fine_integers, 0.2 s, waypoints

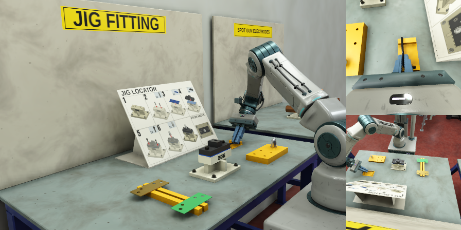R 528 -235 22, -1 66 -75, 100 2 0, 5. Camera -159 858 376, 68 -71 -18, -73 -69 -4
52846,-23488,2210,-17772,-18166,-6752,522

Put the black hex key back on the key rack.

52845,-23492,2190,-17779,-18176,-6739,3622
